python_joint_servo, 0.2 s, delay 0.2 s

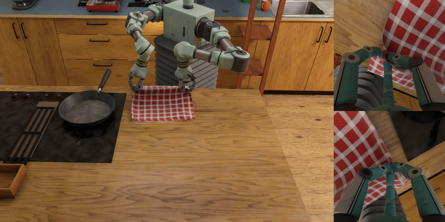R joints 102 -18 -106 52 -115 105 -42, 555 131 71, 18 -17 -97, -22 -97 12, 4, tips 0 -5 147, 9 7 148, -10 9 145. L joints 91 64 -86 130 -127 122 39, 357 308 58, -6 6 -100, 96 26 -5, 15, tips 0 6 145, 24 -14 147, -9 -9 145. Torso joints 367. Camera 1378 1223 980, -55 -57 -62, -72 69 1
right.servo_j([1.776, -0.313, -1.853, 0.913, -2.013, 1.824, -0.739])
right.gripper.move(0.004)
right.move_thumb(0.000, -0.005, 0.147)
right.move_index(0.009, 0.007, 0.148)
right.move_middle(-0.010, 0.009, 0.145)
left.servo_j([1.588, 1.119, -1.499, 2.268, -2.211, 2.123, 0.684])
left.gripper.move(0.015)
left.move_thumb(0.000, 0.006, 0.145)
left.move_index(0.024, -0.014, 0.147)
left.move_middle(-0.009, -0.009, 0.145)
torso.move(0.367)

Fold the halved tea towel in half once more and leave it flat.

right.servo_j([1.816, -0.302, -1.844, 0.932, -1.995, 1.850, -0.752])
right.gripper.move(0.008)
right.move_thumb(0.000, 0.013, 0.136)
right.move_index(-0.013, -0.007, 0.132)
right.move_middle(0.007, -0.004, 0.134)
left.servo_j([1.668, 1.108, -1.474, 2.265, -2.167, 2.203, 0.655])
left.gripper.move(0.000)
left.move_thumb(0.000, -0.003, 0.140)
left.move_middle(0.001, 0.000, 0.139)
